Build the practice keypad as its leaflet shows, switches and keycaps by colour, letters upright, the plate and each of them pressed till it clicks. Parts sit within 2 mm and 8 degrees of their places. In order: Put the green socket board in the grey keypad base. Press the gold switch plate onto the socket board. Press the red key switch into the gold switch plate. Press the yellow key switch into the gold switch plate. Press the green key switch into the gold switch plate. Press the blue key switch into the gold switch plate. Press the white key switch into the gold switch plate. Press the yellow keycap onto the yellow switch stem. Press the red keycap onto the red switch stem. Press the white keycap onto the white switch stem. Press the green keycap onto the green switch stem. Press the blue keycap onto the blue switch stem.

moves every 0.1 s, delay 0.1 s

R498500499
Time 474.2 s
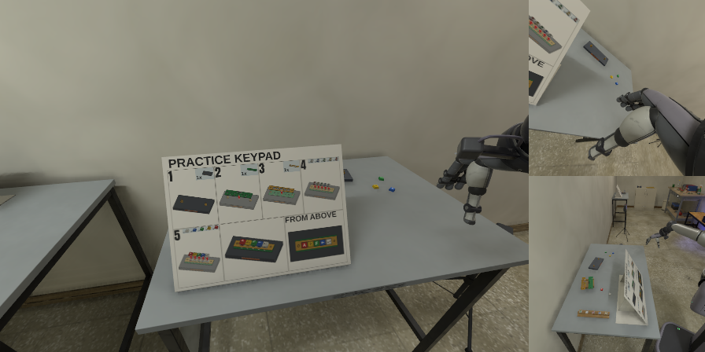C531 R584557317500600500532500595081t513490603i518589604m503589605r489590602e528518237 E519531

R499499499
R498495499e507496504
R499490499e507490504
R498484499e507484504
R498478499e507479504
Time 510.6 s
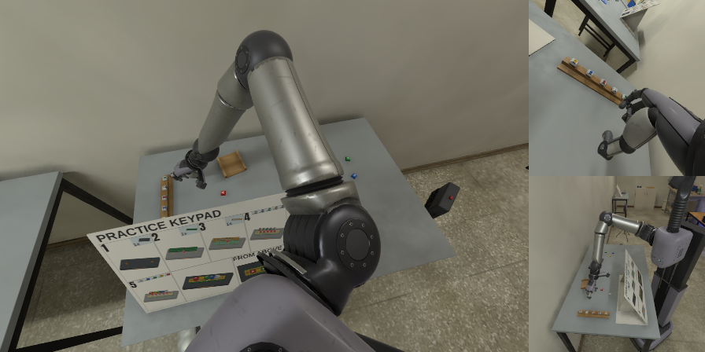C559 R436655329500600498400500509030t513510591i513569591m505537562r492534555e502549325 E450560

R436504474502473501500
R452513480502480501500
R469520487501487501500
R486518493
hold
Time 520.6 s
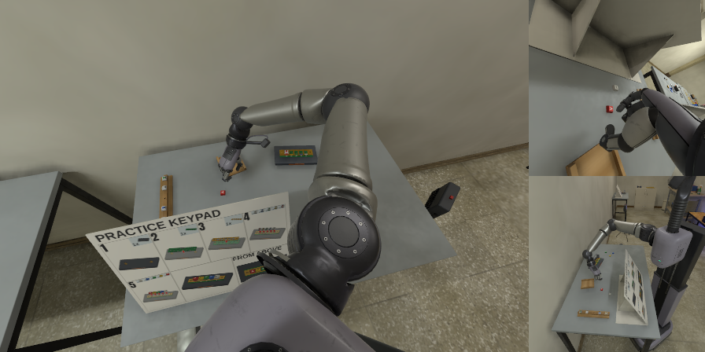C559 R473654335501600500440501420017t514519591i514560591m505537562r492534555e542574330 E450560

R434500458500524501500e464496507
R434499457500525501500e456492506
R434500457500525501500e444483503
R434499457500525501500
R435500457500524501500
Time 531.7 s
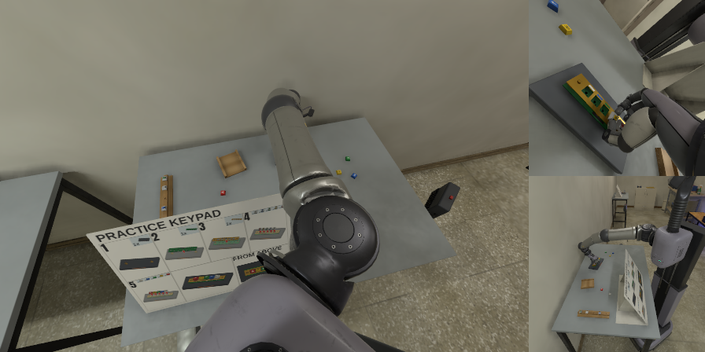C559 R528665368499600499502499400006t515525589i515550590m505537556r492535549e511582331 E450560

Rt499497500i499503500
Rt500498500
Rt500500501
Rt500501500
R499498499t500504501i500497502m500499506r500499506
R500496498500501499500t500504501
R500495498501501499500t500504501i500496501
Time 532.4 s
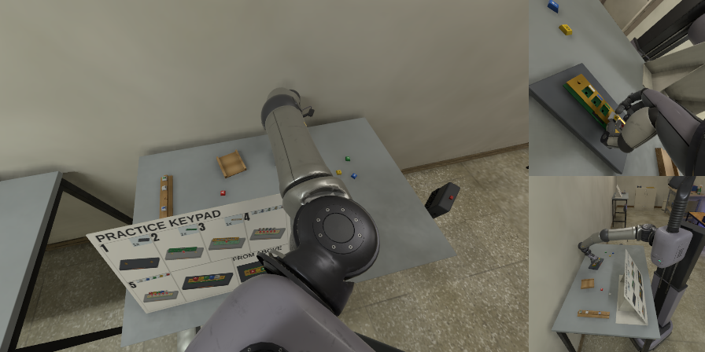C559 R528664367499600499502499400010t515523590i515554591m505537557r492535550e511581331 E450560

Rt500503500i501495500
Rt500503500i501495500
Rt500498500i501495500
R500499499t500500499i500498499
Rt500504497i500497497m500500498r500500498
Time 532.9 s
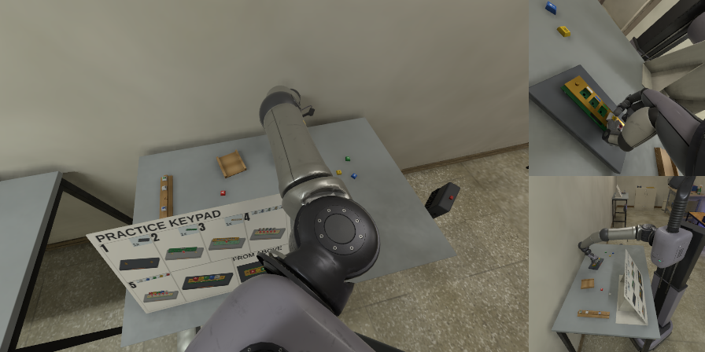C559 R528663367500600500501500400005t515525592i516549593m505536562r492534555e510580331 E450560

Rm500500497
Rt501506498i501496498r500500497
Rm500500497
R500500499t500505498m500500497r500500498
R500501499r500500498
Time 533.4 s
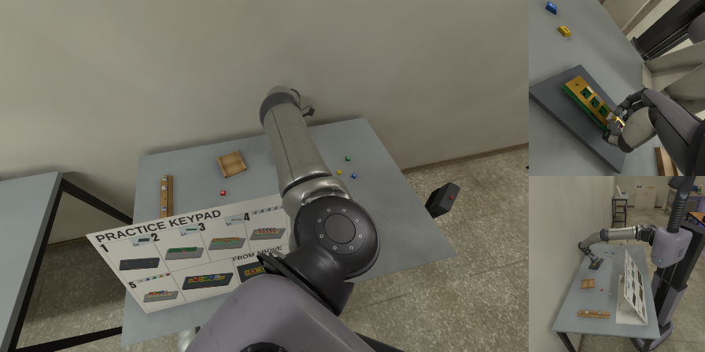C559 R528663367500600500501500400005t515526591i516549592m505536559r492534553e510580331 E450560

R500503499m500500497r500500498
R500504499
R500504499m500501498r500501498
R500505499
hold
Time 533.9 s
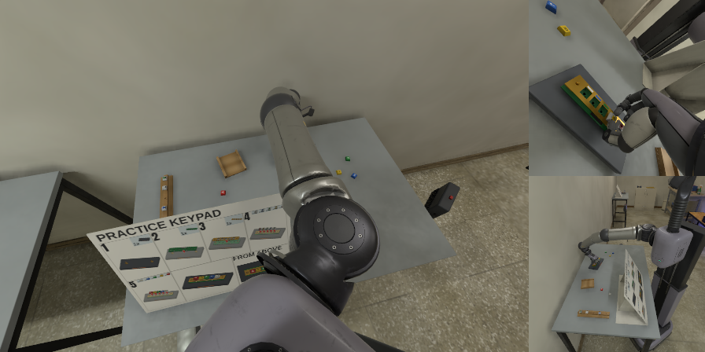C559 R528664368500600500501500400005t515525591i516549591m505537555r492534550e511581331 E450560

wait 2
R500503499t500502499i500497499
R500502499t500501500i500499500
R500501499t500498500i500501500
R500500499t500497500i500503501
R500498499t500495500i500504500
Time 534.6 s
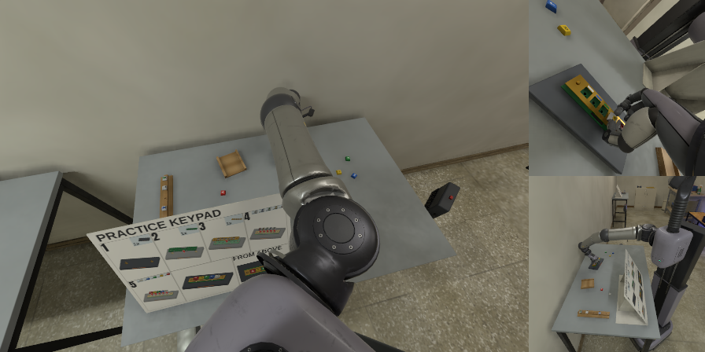C559 R528664368500600500501500400006t515525590i516549591m505537554r492535549e511581331 E450560

R500494499t499492501i499510501m500500502r500500502
R499484498t499493500i498511500m500499504r500499504
R495475497500501500500t500498500i499506500m500499506r500499505
R478471494500507500500t500501500i499502500m500500505r500499504
R459475489500513500500m500500504
